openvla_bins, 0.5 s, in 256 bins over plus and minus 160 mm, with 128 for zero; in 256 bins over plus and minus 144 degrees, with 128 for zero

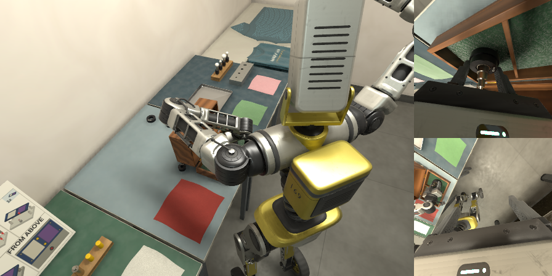R 438 -363 905, 6 68 73, 93 -31 21, 110. L 114 12 1163, -15 27 95, -91 34 -24, 56. Base. Camera 910, -6 -68 -73

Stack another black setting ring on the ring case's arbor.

128 128 128 128 128 128 255 128 128 128 128 128 128 169 128 128 128
